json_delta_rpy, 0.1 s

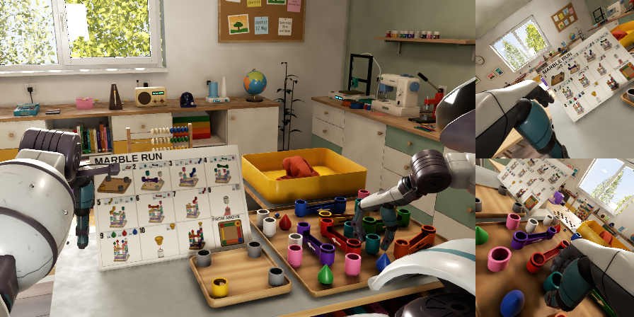R 652 -273 46, 0 0 -100, 97 26 0, 44, tips 21 26 153, 34 90 155, 9 90 154. L 807 445 205, 20 -6 -98, -94 26 -21, 119, tips 22 14 152, 30 -130 154, 6 -130 154. Camera -97 578 604, 83 -47 -29, -49 -87 1

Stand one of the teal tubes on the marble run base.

{"right": {"position": {"x": -0.2, "y": -0.6, "z": -0.4}, "grip": 0.30, "thumb": {"thumb_x": -0.1, "thumb_y": 3.0, "thumb_z": 0.0}, "index": {"index_x": 0.0, "index_y": -3.5, "index_z": 0.0}, "middle": {"middle_x": 0.0, "middle_y": -2.5, "middle_z": 0.0}}}
